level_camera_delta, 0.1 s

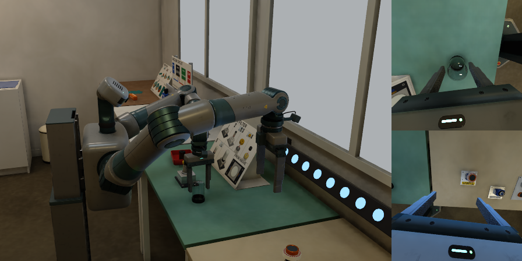R 233 553 1181, 0 100 0, 23 0 -97, 128. L 15 824 1669, 0 100 0, -92 0 -40, 76. Base. Camera 890, 0 31 95, 100 0 0

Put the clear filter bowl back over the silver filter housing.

R500500500 L499526500500500500500 B500500500
